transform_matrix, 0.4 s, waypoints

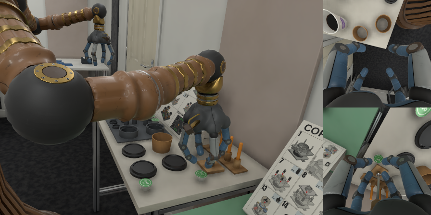R 632 -459 86, 13 1 -99, 23 97 4, 46, tips 0 -33 179, 32 0 179, 0 33 179, -33 0 179. L 483 479 217, 0 0 -100, -51 -86 0, 96, tips 0 58 179, 58 0 179, 0 -57 179, -57 0 179. Base. Camera 222 -972 453, 41 85 -33, 91 -41 9
right matrix: -0.966 0.226 0.128 0.632 0.229 0.973 0.011 -0.459 -0.122 0.040 -0.992 0.086; gripper: 0.046; thumb: 0.000 -0.033 0.179; index: 0.032 0.000 0.179; middle: 0.000 0.033 0.179; ring: -0.033 0.000 0.179
left matrix: 0.861 -0.509 0.001 0.483 -0.509 -0.861 -0.004 0.479 0.002 0.003 -1.000 0.217; gripper: 0.096; thumb: 0.000 0.058 0.179; index: 0.058 0.000 0.179; middle: 0.000 -0.057 0.179; ring: -0.057 0.000 0.179
base: 0.000 0.000 0.000

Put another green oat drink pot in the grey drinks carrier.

right matrix: -0.955 0.263 0.138 0.632 0.266 0.964 -0.001 -0.459 -0.133 0.036 -0.990 0.056; gripper: 0.047; thumb: 0.000 -0.032 0.179; index: 0.032 0.000 0.178; middle: 0.000 0.033 0.178
left matrix: 0.861 -0.509 0.000 0.483 -0.509 -0.861 -0.004 0.479 0.002 0.003 -1.000 0.217; thumb: 0.000 0.058 0.178
